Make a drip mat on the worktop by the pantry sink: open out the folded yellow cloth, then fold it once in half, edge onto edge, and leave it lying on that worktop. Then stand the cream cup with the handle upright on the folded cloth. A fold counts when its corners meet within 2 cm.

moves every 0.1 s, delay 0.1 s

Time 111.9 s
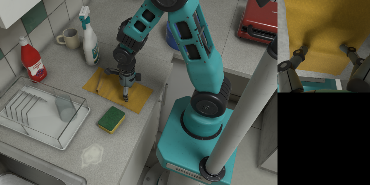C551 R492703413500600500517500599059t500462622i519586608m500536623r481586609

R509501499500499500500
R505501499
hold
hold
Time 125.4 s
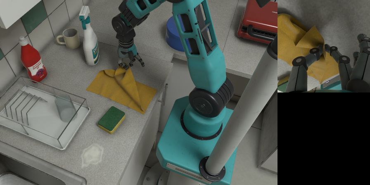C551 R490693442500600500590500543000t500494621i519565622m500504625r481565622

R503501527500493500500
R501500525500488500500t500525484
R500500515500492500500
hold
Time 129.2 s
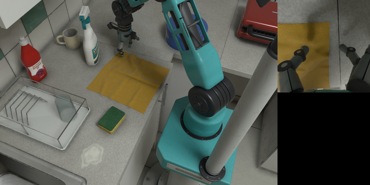C551 R486699474500600500547500588056t500464622i519585610m500535623r481586608

R500487498500514500500
R501477496500529500500
R502480494500542500500
R503489494500550500500
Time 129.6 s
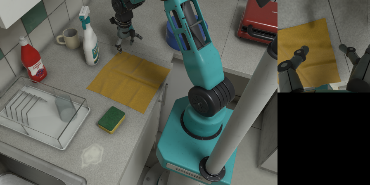C551 R487693473500600500571500570056t500464622i519585610m500535623r481586608

R504495493500554500500
R505497492501556500500
R505497491501556500500
R505497491500552500500
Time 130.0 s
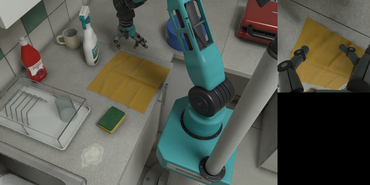C551 R489690469500600501600500497056t500464622i519585610m500535623r481586608

R503499495499532500500
R501500498500512500500
R500500500
hold
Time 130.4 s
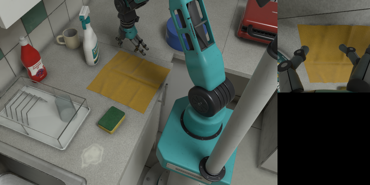C551 R490690467500600500591501459056t500464622i519585610m500535623r481586608

hold
hold
R508509504499502499500t500496500m500503500
R515519507498503498500t500495500m500505500
R514523506499502498500
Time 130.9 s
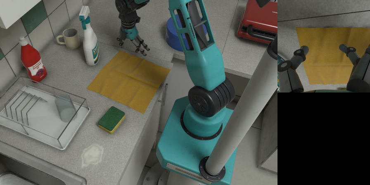C551 R492692469501600500590499457059t500463622i519585610m500536623r481586608

R508522503500501498500
R503518501500501499500
R501514500
hold
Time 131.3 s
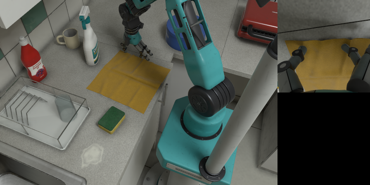C551 R495701470503600499589497455065t500460622i519585610m500540623r481586608

R500502500
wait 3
R500501500
hold
R500502500
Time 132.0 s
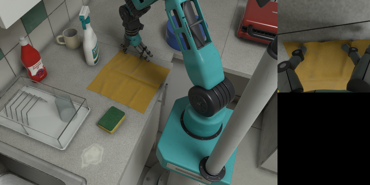C551 R495702470503600499589497455065t500459622i519585610m500540623r481586608

hold
R500501500
R500501500
R500502500
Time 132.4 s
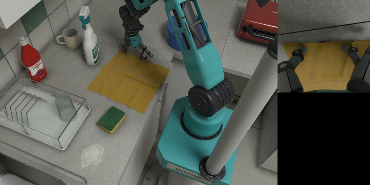C551 R495703470503600499589497455065t500459622i519585610m500540623r481586608

hold
R500500500
hold
Rt500499500
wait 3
R500501499500500501500
R500501499500500502500
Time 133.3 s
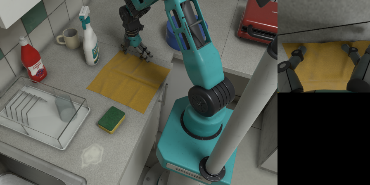C551 R495703470502600499590498455066t500459622i519585610m500540623r481586608

hold
hold
Rt500508500
Rt500520501
Rt500518501
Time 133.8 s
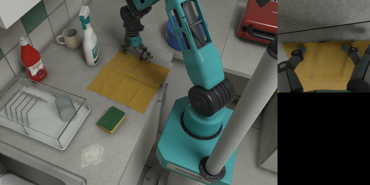C551 R495703470501600499590499455065t500460622i519585610m500540623r481586608

Rt500517501
R501501500t500517499
Rt500515499
hold
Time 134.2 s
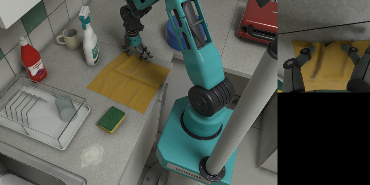C551 R495703470500600499590499456047t500478623i519585610m500540623r481586608

hold
hold
hold
hold
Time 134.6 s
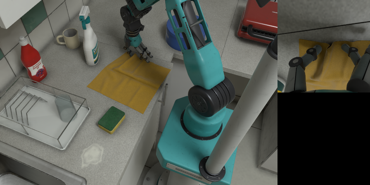C551 R495703470501600499590499455036t500489622i519585610m500540623r481586608

Rt500493500
Rt500493500
hold
hold
hold
